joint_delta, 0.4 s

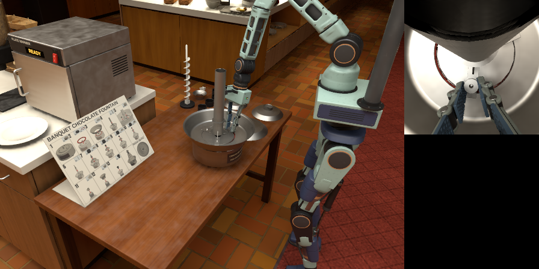R joints 9 47 11 124 42 5 -108, 437 58 141, 11 19 -98, 90 -43 1, 23. Torso joints 453. Base. Camera 151 1313 923, 27 -80 -54, -95 -33 1

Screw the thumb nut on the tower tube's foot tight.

R557511598542661355647495 B500500500
